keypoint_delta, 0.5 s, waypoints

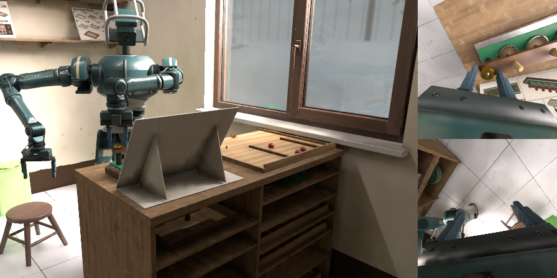R -749 561 1493, 0 100 0, -99 0 -14, 110. L -326 339 1241, 0 100 -1, 98 0 19, 42. Base. Camera 1244, 0 25 97, 100 -2 0

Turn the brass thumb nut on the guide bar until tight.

L500500500482500533519499466
